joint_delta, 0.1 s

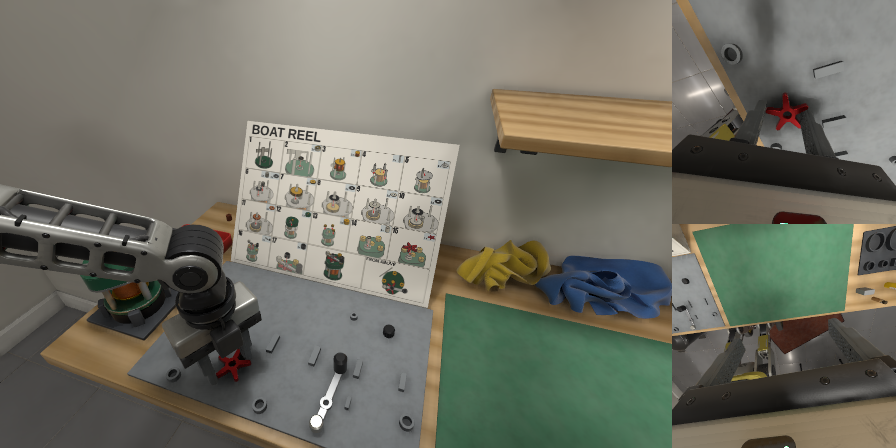R joints 131 64 -98 100 -66 115 -140, 370 -330 362, 0 0 -100, 0 -100 0, 110. L joints 100 56 -125 119 81 -64 119, 362 241 24, 0 0 -100, 82 -57 0, 46. Torso joints 417. Base. Head 13 36. Camera 126 20 481, 79 18 -58, 23 -97 0

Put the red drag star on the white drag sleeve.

R500499500500500500501500 L550542525518549445483490 B500500500
